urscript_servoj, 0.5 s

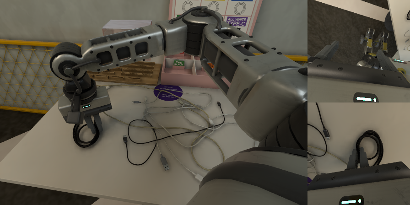R joints 95 32 -98 104 -87 84 -94, 421 -98 20, 0 1 -100, 26 97 1, 8. L joints 19 146 14 91 152 -115 14, 233 330 412, 0 0 -100, 0 -100 0, 110. Torso joints 235. Base. Head -40 42. Camera 104 -54 364, 57 -48 -67, -64 -77 0
servoj([1.6524, 0.5660, -1.7019, 1.8193, -1.5195, 1.4640, -1.6354]) # right
rq_move(237) # right
servoj([0.3350, 2.5559, 0.2510, 1.5949, 2.6548, -2.0119, 0.2483]) # left
rq_move(0) # left
set_torso([0.235])
set_base([0.000, 0.000, 0.0000])
set_head([-0.6956, 0.7330])

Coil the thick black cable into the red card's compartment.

servoj([1.6350, 0.5910, -1.6964, 1.7318, -1.5287, 1.4743, -2.8318]) # right
rq_move(242) # right
servoj([0.3301, 2.5607, 0.2543, 1.5800, 2.6564, -2.0202, 0.2441]) # left
set_torso([0.231])
set_base([0.000, 0.000, 0.0002])
